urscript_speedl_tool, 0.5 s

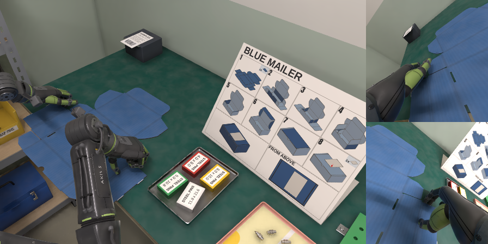R -158 689 549, -8 100 -4, 82 9 56, 45, tips 15 16 124, 24 75 125, 6 77 125, -10 40 66, -21 39 60. L -429 708 790, 4 100 6, -52 8 -85, 0, tips 64 -96 80, 23 -81 105, 5 -84 111, -13 -78 106, -32 -69 91. Base. Camera 1506, 0 69 73, 100 0 0

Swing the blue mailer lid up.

speedl(in_tool([0.012, 0.002, -0.074, -0.05, -0.02, 0.00]), a=5) # right
rq_move(112) # right
set_thumb([0.000, -0.009, 0.000]) # right
set_index([0.000, 0.017, 0.000]) # right
set_middle([0.000, 0.010, 0.000]) # right
set_ring([0.000, 0.000, 0.000]) # right
set_little([0.000, 0.000, 0.000]) # right
speedl(in_tool([0.044, -0.112, -0.067, -0.01, -0.01, 0.05]), a=5) # left
rq_move(255) # left
set_thumb([0.000, 0.000, 0.000]) # left
set_index([0.000, 0.000, 0.000]) # left
set_middle([0.000, -0.002, 0.000]) # left
set_ring([0.000, 0.000, 0.000]) # left
set_little([0.000, 0.000, 0.000]) # left
set_base([0.000, 0.000, 0.000])
